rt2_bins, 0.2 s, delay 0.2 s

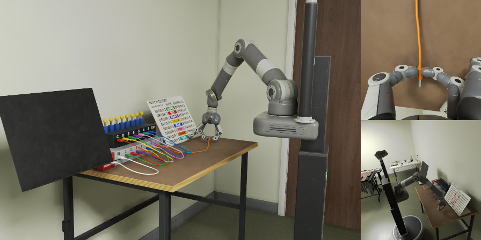R 539 -406 26, 7 1 -100, 99 15 7, 5, tips 0 -17 156, 30 119 162, 0 11 159, -30 118 162. Base. Camera -202 1986 545, 36 -92 -16, -93 -37 1

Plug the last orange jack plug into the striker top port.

0 135 152 161 129 122 143 255 128 128 128 128 124 130 128 128 128 128 124 130 128 128 128
